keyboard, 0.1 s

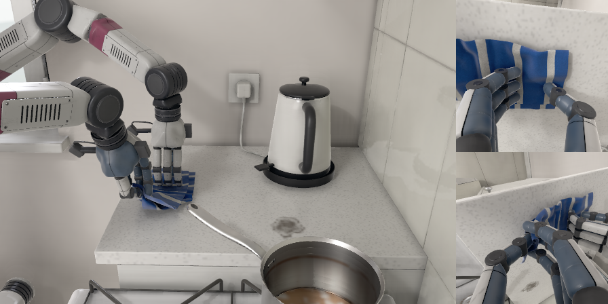R -183 433 769, 15 91 38, 9 -40 91, 0, tips 0 -6 145, 23 -4 145, 0 11 149, -23 -5 145. L -137 487 935, -1 100 0, 2 0 100, 35, tips 0 27 145, 23 -25 147, 0 -26 146, -23 -25 146. Camera 1416, 0 41 91, 100 0 0

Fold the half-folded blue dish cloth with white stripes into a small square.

R> d6 r8 w4 k2 q1 l2
